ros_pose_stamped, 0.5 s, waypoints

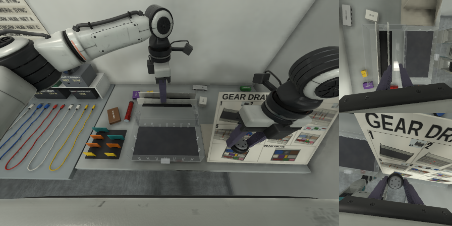R 299 -234 156, 0 0 -100, 0 -100 0, 56. L 503 29 171, -1 0 -100, -99 -14 1, 26. Base. Head 0 52. Camera 145 0 514, 62 0 -79, 0 -100 0
right_pose: {position: {x: 0.2991, y: -0.2339, z: 0.1563}, orientation: {x: 1.000, y: 0.000, z: 0.001, w: 0.000}}
right_gripper: {position: 0.0560}
left_pose: {position: {x: 0.5031, y: 0.0288, z: 0.1713}, orientation: {x: 0.755, y: -0.655, z: -0.004, w: 0.003}}
left_gripper: {position: 0.0259}
base: {forward: 0.0000, left: 0.0000, turn_left: 0.000}
head: {pan: 0.001, tilt: 0.907}

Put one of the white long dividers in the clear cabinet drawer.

right_pose: {position: {x: 0.2991, y: -0.2339, z: 0.1565}, orientation: {x: 1.000, y: -0.001, z: 0.001, w: -0.001}}
right_gripper: {position: 0.0492}
left_pose: {position: {x: 0.5309, y: 0.0292, z: 0.1608}, orientation: {x: 0.711, y: -0.703, z: 0.001, w: -0.001}}
left_gripper: {position: 0.0296}
base: {forward: 0.0001, left: 0.0000, turn_left: 0.000}
head: {pan: 0.003, tilt: 0.906}
